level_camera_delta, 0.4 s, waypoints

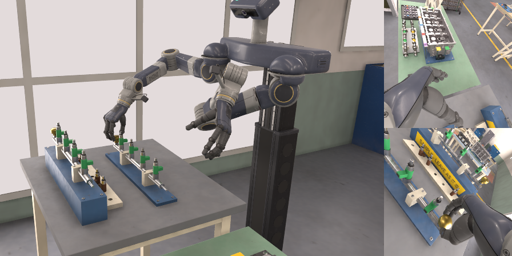R -301 552 1552, 0 100 1, -61 1 -79, 29, tips 15 25 124, 24 69 126, 6 68 125, -10 41 58, -21 39 53. L 33 374 1057, -73 68 -9, -44 -36 82, 96, tips 15 12 123, 21 -106 124, 4 -106 125, -13 -107 122, -28 -104 102. Base. Camera 647, 1 31 95, 100 -4 0

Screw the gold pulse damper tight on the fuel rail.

R500501499500555500485t502516497i499492498m500492498r499501499l500501498 L500500500500500500500 B500500500
